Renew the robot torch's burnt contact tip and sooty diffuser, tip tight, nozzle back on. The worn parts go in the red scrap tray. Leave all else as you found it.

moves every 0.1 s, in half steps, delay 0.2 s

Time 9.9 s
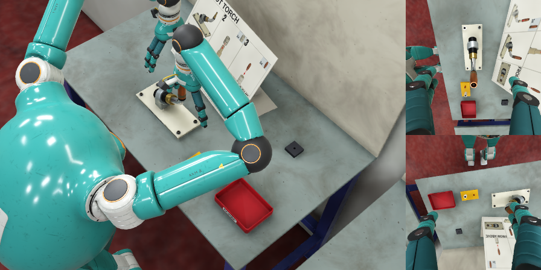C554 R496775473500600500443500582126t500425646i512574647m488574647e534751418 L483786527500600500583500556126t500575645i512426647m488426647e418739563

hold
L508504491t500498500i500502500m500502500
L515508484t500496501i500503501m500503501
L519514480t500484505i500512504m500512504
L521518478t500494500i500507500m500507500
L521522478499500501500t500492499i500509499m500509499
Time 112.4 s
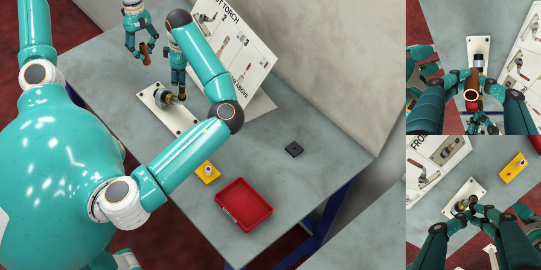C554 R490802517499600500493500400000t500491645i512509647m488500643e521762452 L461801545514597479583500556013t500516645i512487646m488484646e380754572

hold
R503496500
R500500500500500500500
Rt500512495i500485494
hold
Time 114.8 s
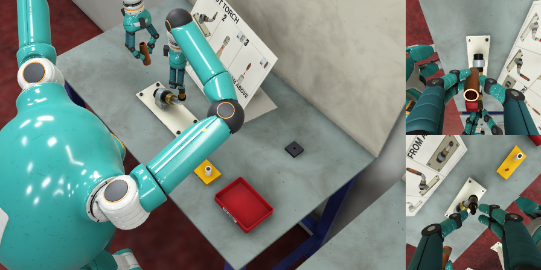C554 R490802517499600500469500405018t500482646i512517647m488517647e520761451 L461801545514597479583500556013t500516645i512487646m488484646e379753572

R503502503500580500500e499488499
R503502503499580499500
R504500501499580499500
R504498501500578500500
R506502500500580500500e500488494
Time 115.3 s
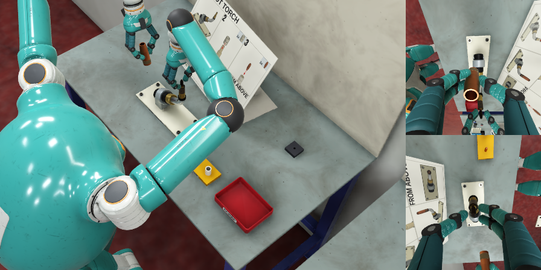C554 R490803518500600500413499450018t500482646i512517647m488517646e520759451 L461801545514597479583500556013t500516645i512487646m488484646e380754572

R506502500500580500500
R503500500500578500500
R503506500499578501500
R503500500500580500500e498486496
R504500498500580500500 Le500506500
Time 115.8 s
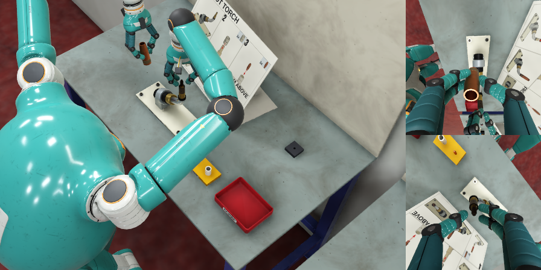C554 R491803518499600500404499528018t500482646i512517647m488517646e520757450 L461801545514597479583500556013t500516645i512487646m488484646e380752572

R503500497500580500500e498484493
R504504496499580501500
R501492499500578500500
R501500496500578500500
R501502496500580500500e498484493
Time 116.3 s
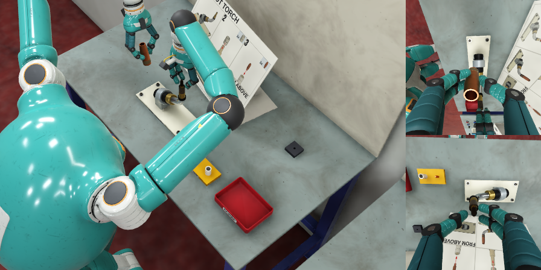C554 R492803518499600500442499581018t500482646i512517647m488517646e520753448 L461801546514597479583500556013t500516645i512487646m488484646e380754572

R501500496500580500500
R498498496500580500500
R498502496499578501500
R498500496499578501500e496482496
R498500496500580500500
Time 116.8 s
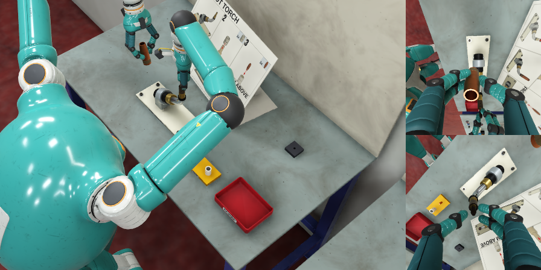C554 R492803517499600500511500599018t500482646i512517647m488517646e519750447 L461801545514597479583500556013t500516645i512487646m488484646e380754572

R497498497500580500500
R498504496499580501500
R497498497500580500500e490480496
R496500496499580499500
R494498497499578499500
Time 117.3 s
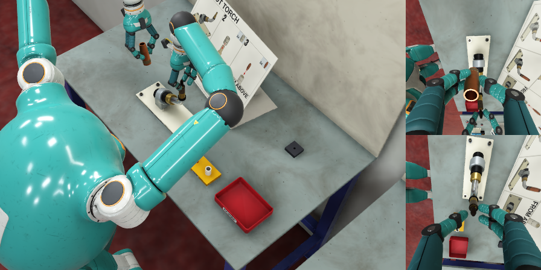C554 R492803516499600500575501566018t500482646i512517647m488517646e518745445 L461801545514597479583500556013t500516645i512487646m488484646e380753572

R496496499500578500500
R496502499500580500500e490478496
R497500500500580500500
R496498502500578500500
R496502502499580501500e486482500
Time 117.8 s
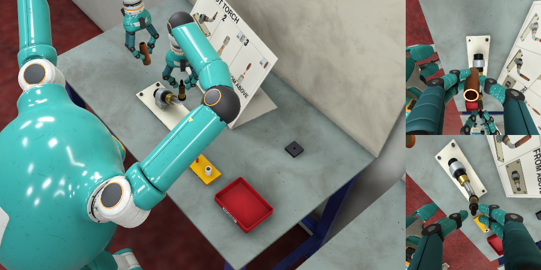C554 R491803515500600500600500499018t500482646i512517647m488517646e515740445 L462801545514597479583500556013t500516645i512487646m488484646e379753571

R496500502500570500500
R499500501500554500500
R499500501500534500500
R499500501500516500500
hold
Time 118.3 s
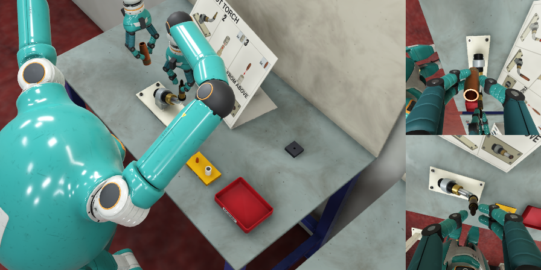C554 R491803516499600500581501442018t500482646i512517647m488517646e512736445 L461801545514597479583500556013t500516645i512487646m488484646e380753571

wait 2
Rt500502499i500498499m500499500
Rt500506498i500495498m500497499
Rt500505500i500495500m500496500
Rm500496501
Rt500502501i500497501m500496501
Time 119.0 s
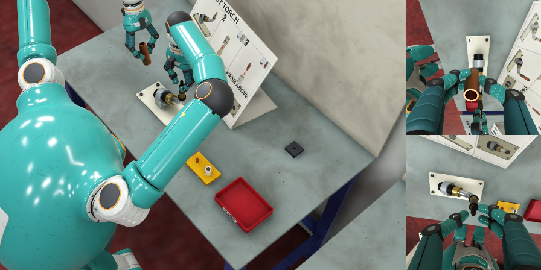C554 R490803516499600500579501439011t500486644i512513646m488515646e512736445 L461801545514597479583500556013t500516645i512487646m488484646e380753571

Rt500504500i500495500m500495500
Rt500505500i500495500m500494500
Ri500500499m500494499
Rt500499500i500500499m500495500
Rt500504498i500494498m500497499
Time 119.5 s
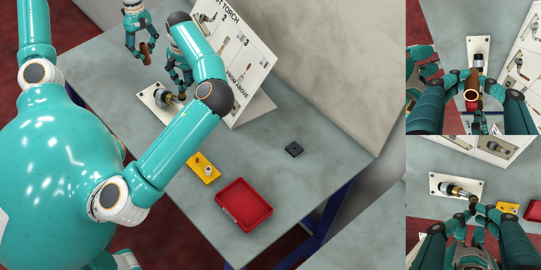C554 R490803516499600500579501439003t500489646i512511647m488509647e512736445 L461801545514597479583500556013t500516645i512487646m488484646e380753571

Rt500508496i500490497m500496497
Rt500509496
R500500500i500490497m500497498
hold
hold
R501500499500484500500
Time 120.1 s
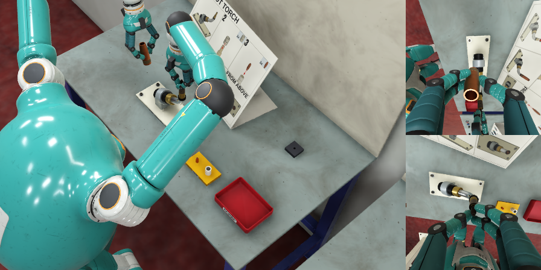C554 R490803516499600500579501439000t500491645i512510647m488502644e512736445 L461801545514597479583500556013t500516645i512487646m488484646e380753571

R501500499500466500500
R503500500500444500500
R504500498500428500500e511514500
R504500498501422501500
R504502498501422501500t500507497i500492496
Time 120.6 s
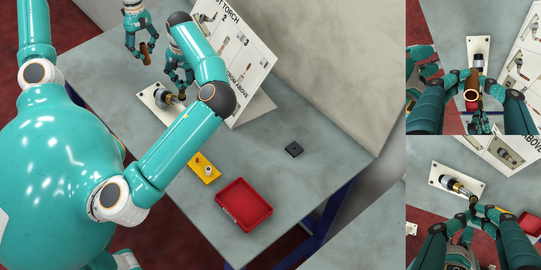C554 R491803516499600500596500472000t500491645i512510647m488502644e514739445 L461801545514597479583500556013t500516645i512487646m488484646e379753571

R506500500500420500500i500491496
R504500501500420500500e506516503
R504500501500420500500t500508497
R504500501500420500500t500509496i500490496m500498499
R503500503500420500500t500510496i500489496m500497499
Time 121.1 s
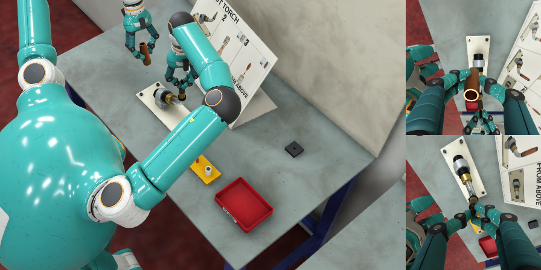C554 R492803516499600500590501544000t500491645i512510647m488502644e517744445 L461802545514597479583500556013t500516645i512487646m488484646e380754572

R503500503501422501500i500488495e507514504
R503500503501422501500t500511495m500497499
R502500504501420499500t500507497i500490496m500500501
R502502504500420500500t500504498i500493497m500503501
R502500504500420500500e500512506
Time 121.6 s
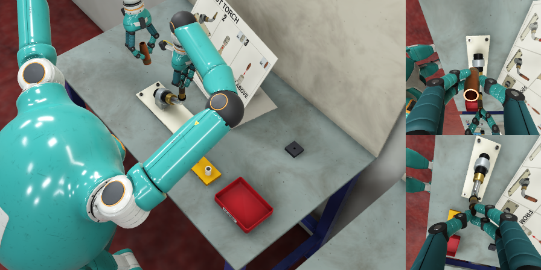C554 R492803517499600500537500593000t500492645i512510647m488501644e519749446 L461801545514597479583500556013t500516645i512487646m488484646e380753571

R502500504500420500500
R500500506501422499500
R500500506501420499500t500505498i500491497m500499500
R499500504500420500500t500506498e500510506
R499500504500420500500t500505498i500492497
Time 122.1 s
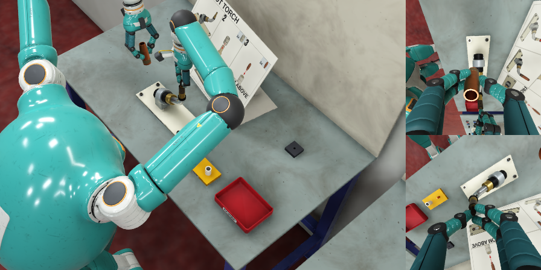C554 R492803518500600500465500594000t500491645i512510647m488504645e520753448 L461801545514597479583500556013t500516645i512487646m488484646e380754572

R497500503500422500500t500506498
R497500503500420500500e500510506
R497500503500420500500
R496500502500420500500i500491497
R496502502500422500500
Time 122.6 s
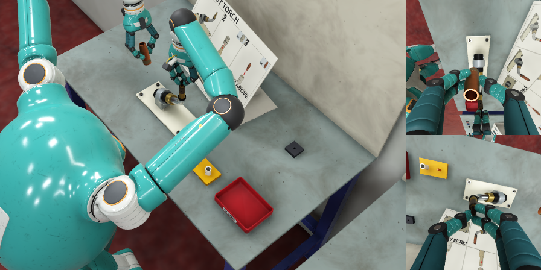C554 R491803519499600500411500546000t500491645i512510647m488503645e520755450 L462801545514597479583500556013t500516645i512487646m488484646e380753571

R494500500500420500500e500508503
R496500499500420500500
R496500499500420500500
R494500497501422501500
R494500497501422501500t500507497i500490496m500498499e503506500
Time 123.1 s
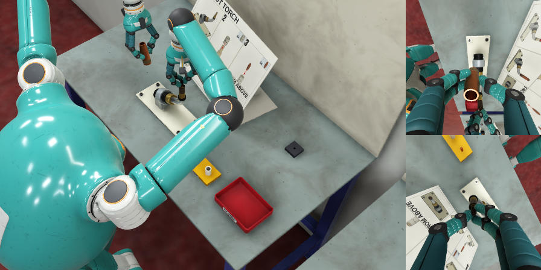C554 R490803518499600500403499474000t500491645i512510647m488503645e520759451 L461801546514597479583500556013t500516645i512487646m488484646e380753571

R496500496501420499500t500505498i500491497m500499500
R497500497501420499500t500507497i500491496m500499499
R497500497500420500500t500508496i500490496m500498499
R498502496500420500500t500509495i500489495m500497498e501506501
R498500496500424500500t500510495i500488494m500496498
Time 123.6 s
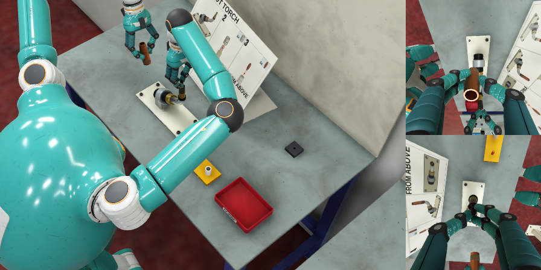C554 R490803518499600500445500416000t500491645i512510647m488502644e520761452 L461801546514597479583500556013t500516645i512487646m488484646e380754572

R500500497500438500500t500511495i500487494m500496498 Lt500470483m500529485
R500500500500454500500
R500500500500474500500t500509496i500488495m500498499
Rt500505499i500491497m500501501
hold
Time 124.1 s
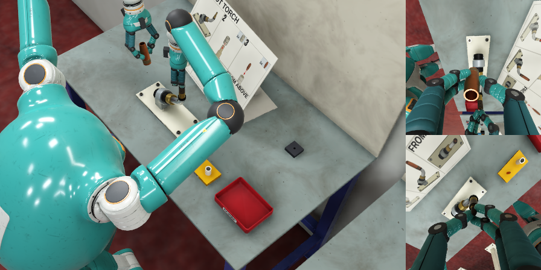C554 R490803517499600500493500400000t500492645i512510647m488501644e520763452 L461801545514597479583500556013t500516645i512487646m488484646e380754572

Rt500505498
R500500500i500490496
hold
hold
hold
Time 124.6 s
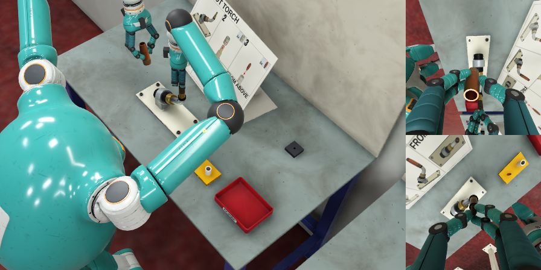C554 R490803517499600500493500400000t500492645i512510648m488502645e520763452 L461801545514597479583500556013t500516645i512487646m488484646e380754572

R500498500
hold
R500498500
R500498500
hold
R501498499
R501498499
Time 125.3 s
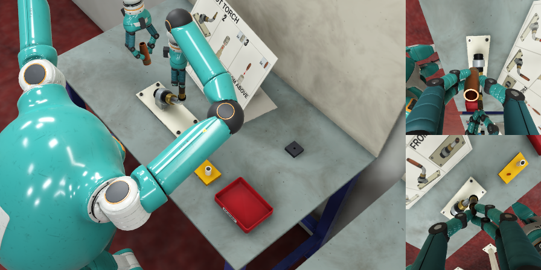C554 R490802517499600500493500400000t500492645i512510648m488502645e520762452 L461801545514597479583500556013t500516645i512487646m488484646e380754572

hold
hold
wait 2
R500484500e497484497
R500470500e493468493 Le500494500
R500466497500502500500e493460490
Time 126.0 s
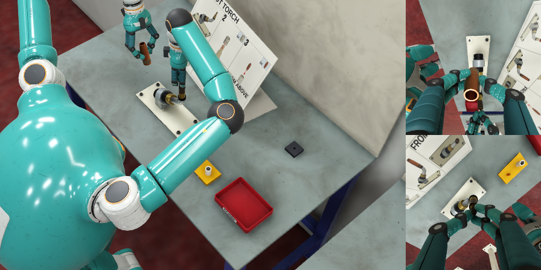C554 R490802517499600500493500400000t500491645i512510648m488502645e520761452 L461801545514597479583500556013t500516645i512487646m488484646e380754572

R504470493500506500500
R508488488500512500500
R511494486500518500500
R512500481500522500500
R513502477500524500500
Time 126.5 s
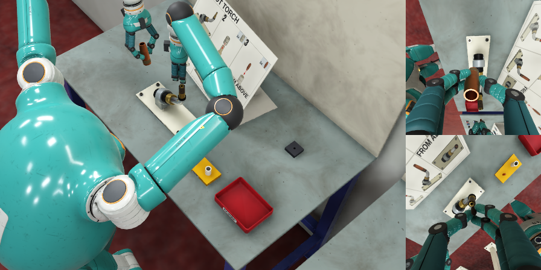C554 R491795515500600500486500401000t500491645i512510648m488502645e520755449 L461801546514597479583500556013t500516645i512487646m488484646e380753572

R515502473500526500500
R517502470500526500500e520494467
R520504467500526500500 Le500504500
R522504465500528500500e521496463
R524506462500530500500
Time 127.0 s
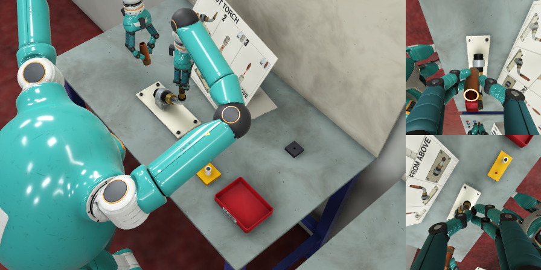C554 R495795508500600500464500407000t500491645i512510648m488502645e525755441 L461801546514597479583500556013t500516645i512487646m488484646e379753572

R524502462500530500500i500489495
R523512461499530501500
R521508463499532499500
R521508463499532499500i500490496
R522508465500532500500
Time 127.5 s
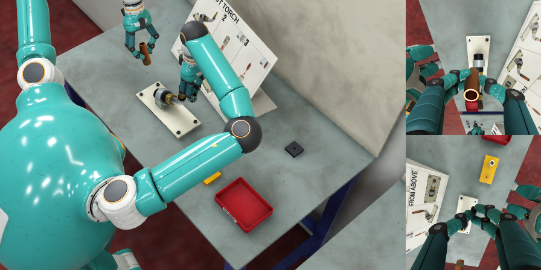C554 R501797498500600501440500420000t500491645i512510647m488502645e531755431 L461801545514597479583500556013t500516645i512487646m488484646e379752571

R522510465500534500500
R523510464499534501500e511496459
R523512464499534501500
R523512464500534500500
R523516464500534500500
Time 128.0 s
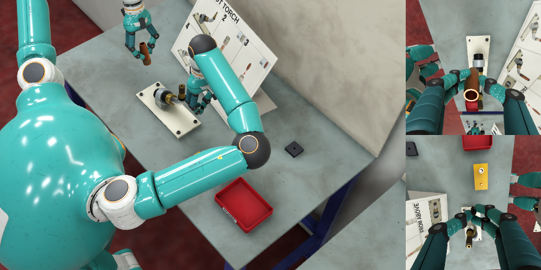C554 R507800489500600500418500443000t500491645i512510647m488502645e535755419 L461801545514597479583500556013t500516645i512487646m488484646e379752571

R523516464500534500500
R521518463500536500500
R523518461500536500500
R523522461499534501500
R523522461499534501500
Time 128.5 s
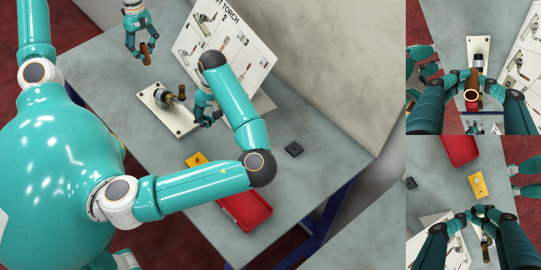C554 R513804479500600501404500472000t500491645i512510647m488502645e537757407 L461801546514597479583500556013t500516645i512487646m488484646e379752571

R521522463500536500500e501500455
R523522464499536499500 Le501508501
R523522464500534500500e499504458
R521530463499534501500
R522518465501534499500t500507497i500489495m500499499
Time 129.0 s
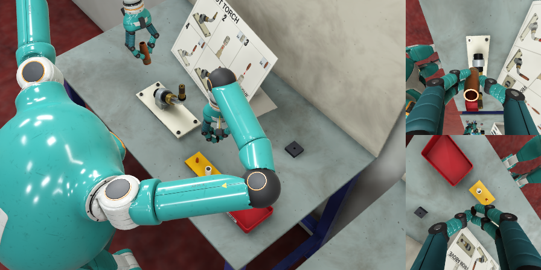C554 R518811469500600500400500505000t500491645i512510647m488502645e538760396 L461802545514597479583500556013t500516645i512487646m488484646e380754572

R520532464500534500500
R522528465500534500500
R523528467500534500500
R520528467500532500500
R519528468500532500500
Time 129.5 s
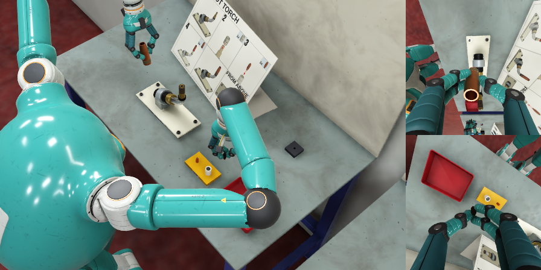C554 R525819459500600501408500539000t500491645i512510647m488502644e537761384 L461801545514597479583500556013t500516645i512487646m488484646e380753572

R519530471500530500500
R519530471500530500500
R519530474500530500500
R519530474500528500500
R519532474500524500500
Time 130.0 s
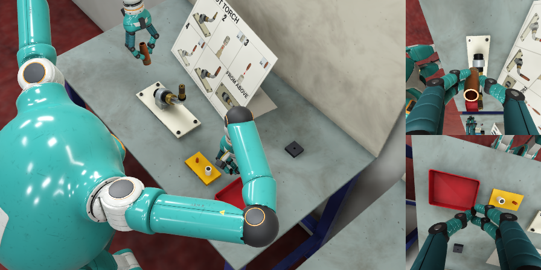C554 R530826451500600501421500561000t500491645i512510647m488502644e535764376 L461801546514597479583500556013t500516645i512487646m488484646e380753572

R518532475500520500500
R518536478500516500500
R518540481500512500500
R518542481500510500500
R519544482499508499500
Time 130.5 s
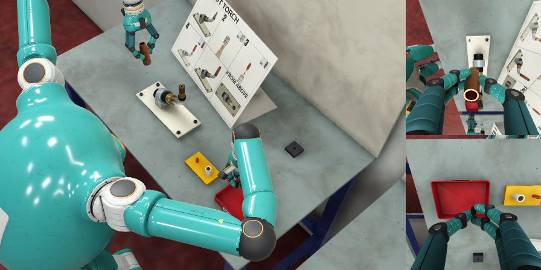C554 R535835445500600501434499576000t500491645i512510647m488502644e534767370 L461801545514597479583500556013t500516645i512487646m488484646e380753572

R519544482499508499500
R517542485500508500500
R517538488500508500500
R514532491500506500500
R508518494
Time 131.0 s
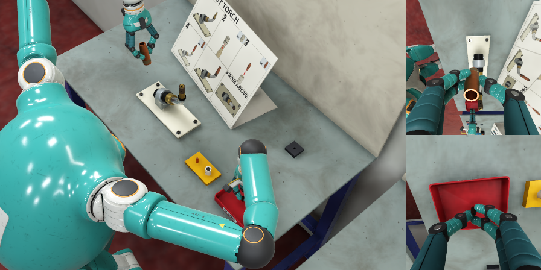C554 R539846441500600500441500581000t500491645i512510647m488502644e534771368 L461801545514597479583500556013t500516645i512487646m488484646e380753572

hold
R500500500
hold
hold
hold
Rt500503499i500495498
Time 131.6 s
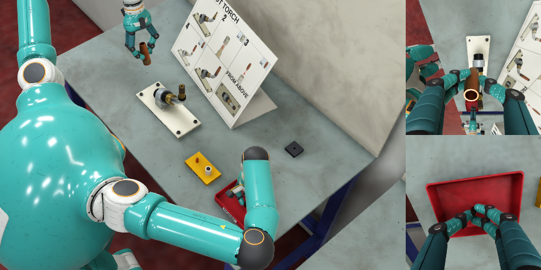C554 R541850440500600500442500582000t500491645i512510647m488502644e534772368 L461801545514597479583500556013t500516645i512487646m488484646e380753572

R500500500500502500500t500501500i500499500
Rt500498500i500501500m500502500
Rt500497500i500502500m500503500
Rt500496499i500503499m500505500
Rt500492500i500508499m500511501
Rt500489500i500510499m500516502
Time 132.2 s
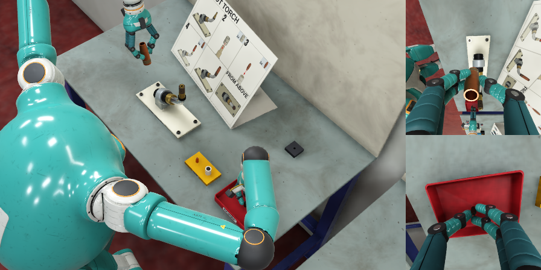C554 R541850440500600500443500582002t500489646i512512648m488504644e534772368 L461801545514597479583500556013t500516645i512487646m488484646e380753572

Rm500514502
Rm500510502
Rm500505501
hold
hold
